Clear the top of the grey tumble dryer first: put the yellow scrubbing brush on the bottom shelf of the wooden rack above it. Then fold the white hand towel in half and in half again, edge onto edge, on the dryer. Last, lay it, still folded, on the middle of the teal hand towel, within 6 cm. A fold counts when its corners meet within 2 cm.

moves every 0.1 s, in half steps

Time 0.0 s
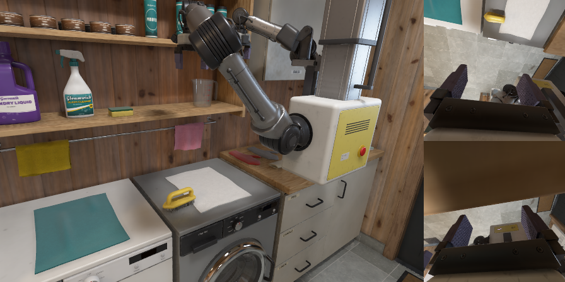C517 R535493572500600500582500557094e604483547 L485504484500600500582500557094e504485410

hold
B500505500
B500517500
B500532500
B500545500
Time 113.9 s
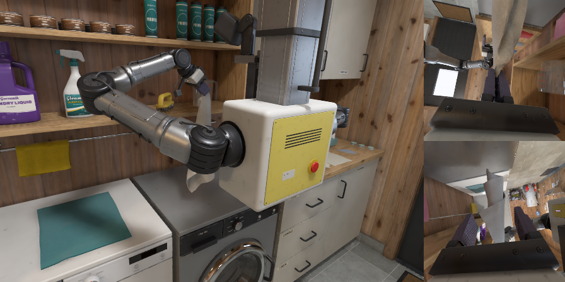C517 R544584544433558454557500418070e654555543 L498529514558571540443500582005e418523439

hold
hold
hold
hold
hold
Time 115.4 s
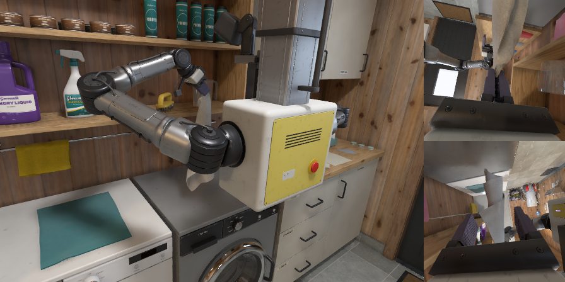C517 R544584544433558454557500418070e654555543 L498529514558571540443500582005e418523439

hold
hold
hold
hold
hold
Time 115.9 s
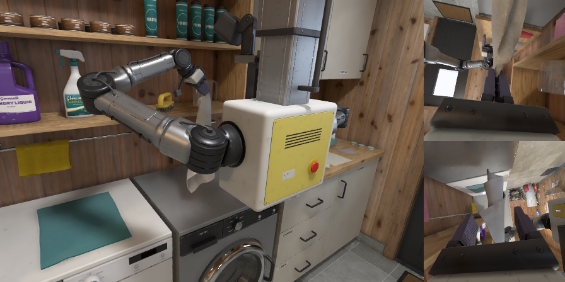C517 R544584544433558454557500418070e654555543 L498529514558571540443500582005e418523439

hold
hold
hold
hold
hold
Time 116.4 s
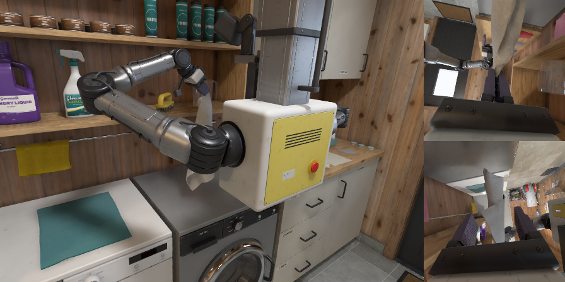C517 R544584544433558454557500418070e654555543 L498529514558571540443500582005e418523439

hold
hold
hold
hold
hold
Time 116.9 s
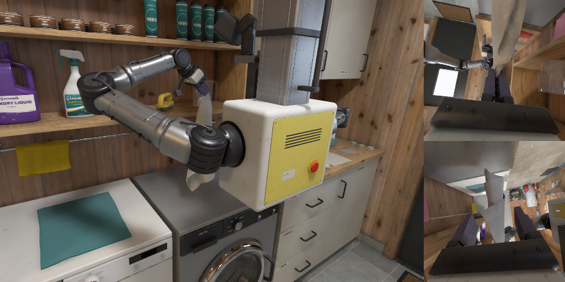C517 R544584544433558454557500418070e654555543 L498529514558571540443500582005e418523439

hold
hold
hold
hold
hold
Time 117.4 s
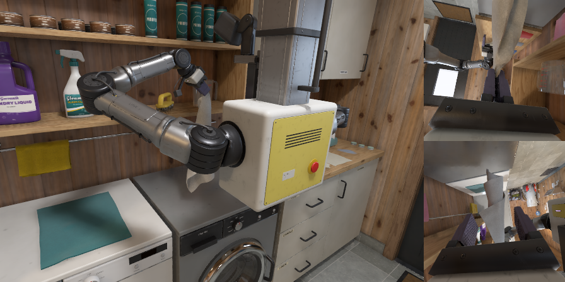C517 R544584544433558454557500418070e654555543 L498529514558571540443500582005e418523439

hold
hold
hold
hold
hold
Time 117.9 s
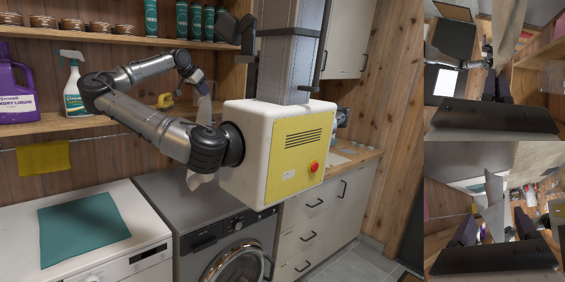C517 R544584544433558454557500418070e654555543 L498529514558571540443500582005e418523439

hold
hold
R495500496499500502500 L499498497500506500500
R491502490497498503500 L496498494500514500500
R484504485496498505500 L493500491500522500500
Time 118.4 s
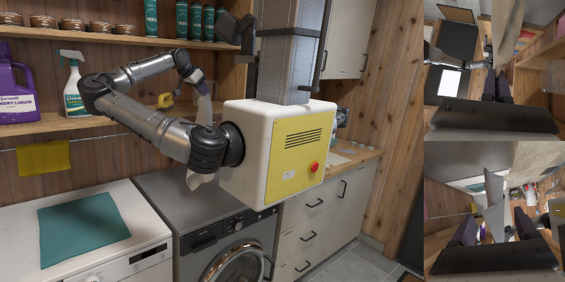C517 R543584542432556453557500418070e654556544 L497528514560571537448500585005e417524440

R479506481495498507500 L492500488500530500500
R479508477495496507500 L492500486500534500500
R479508477495496507500 L490500486498534499500
R479506477495498507500 L491500484498534499500
R479506477495498507500 L491500484500534500500
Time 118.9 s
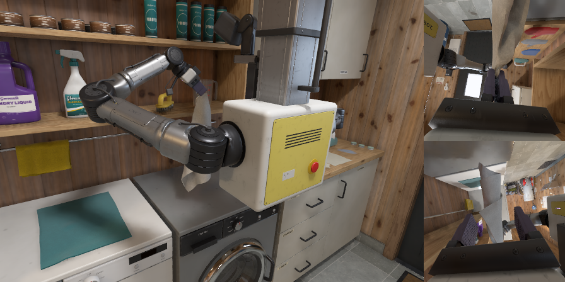C517 R538585537431551449559500419070e650558546 L495528510568571520472500596004e417530443

R478508479496498505500 L490500486500534500500
R478506479496496505500 L490500486500534500500
R479506477495496507500 L490502486500534500500
R479508477495498507500 L489502485500534500500
R479506477495498507500e483506511 L489500485500534500500
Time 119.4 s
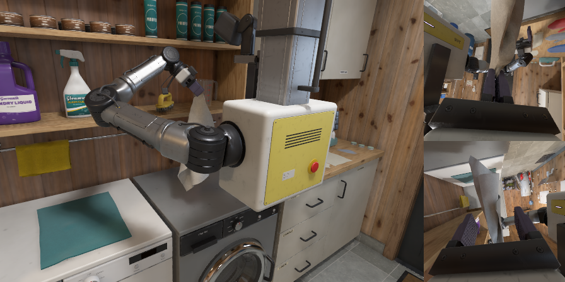C517 R532587531429544445561500421070e646561549 L492529506571570497504500600004e419535448

R480506480495496507500 L489500485500534500500
R481506482496498505500 L492500488499530502500e511498517
R485506484496498505500 L493498491499526502500
R490504488 L493500491500518500500
R492502493499500502500 L496502494500512500500
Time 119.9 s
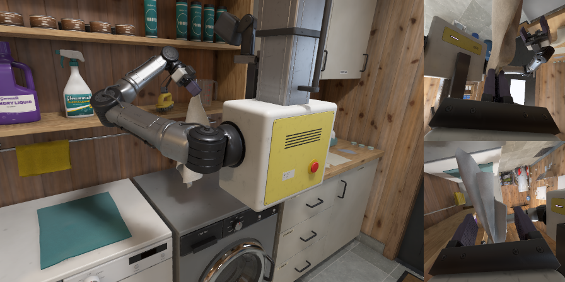C517 R527589525429538441563500423070e642563551 L489528502567570477532500595004e421536452

R497500497499500502500
hold
L500498500500502500500
hold
L500500500
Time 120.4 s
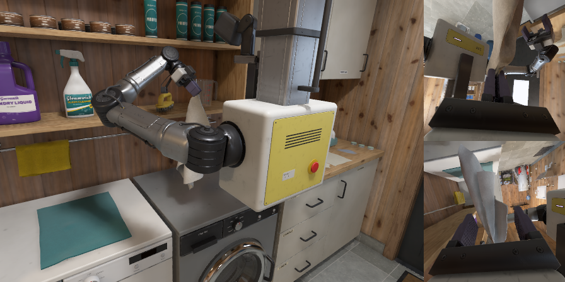C517 R527589525428537441563500423070e641564551 L489528502566571475535500594004e421536453

hold
hold
hold
hold
hold
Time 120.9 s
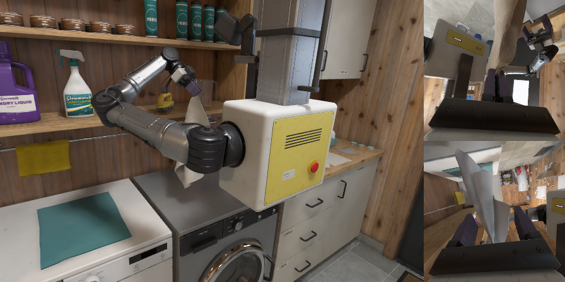C517 R527589525428537441563500423070e641564551 L489528502566571475535500594004e421536453

hold
hold
hold
hold
hold
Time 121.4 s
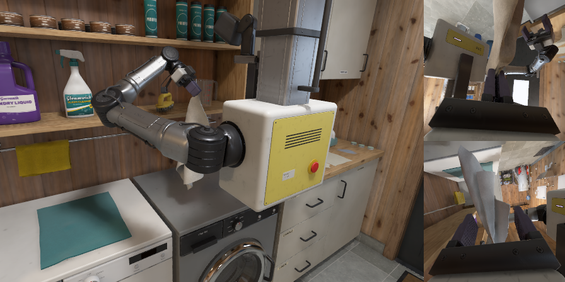C517 R527589525428537441563500423070e641564551 L489528502566571475535500594004e421536453

hold
hold
hold
hold
hold
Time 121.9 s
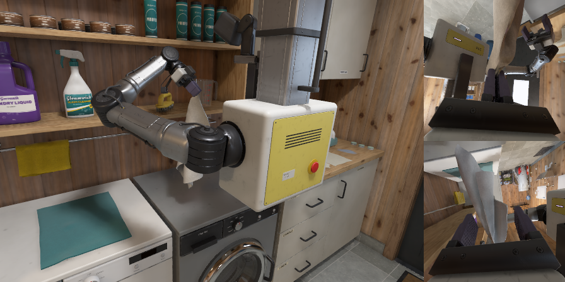C517 R527589525428537441563500423070e641564551 L489528502566571475535500594004e421536453

hold
hold
hold
hold
hold
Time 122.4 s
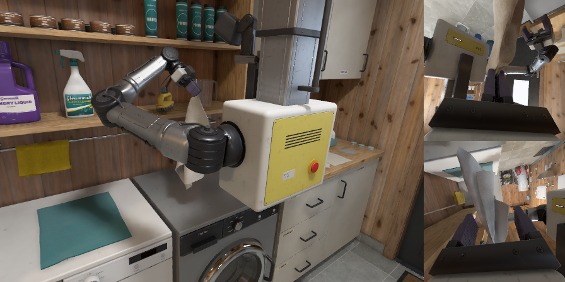C517 R527589525428537441563500423070e641564551 L489528502566571475535500594004e421536453

hold
hold
hold
hold
hold
